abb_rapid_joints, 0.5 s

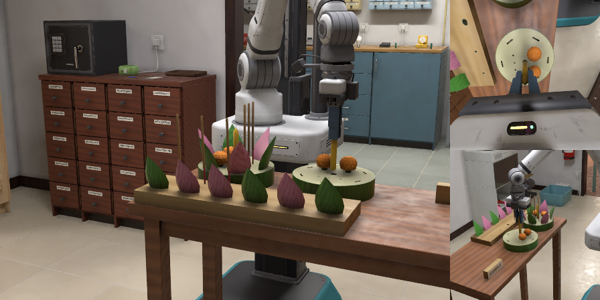R joints -41 27 103 0 50 130, 450 345 133, 0 0 -100, -100 -3 0, 12. Torso joints 455. Base. Camera 1652 672 388, -87 -43 -23, -44 90 -1
MoveAbsJ [-41.5,26.7,103.4,0.0,49.9,129.7], vmax, fine, tool0;
g_MoveTo 12.0;
Set_torso [455.0];
Set_base [0.0,0.0,0.0];

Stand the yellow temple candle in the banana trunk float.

MoveAbsJ [-41.4,27.3,103.5,0.1,49.2,129.6], vmax, fine, tool0;
g_MoveTo 8.8;
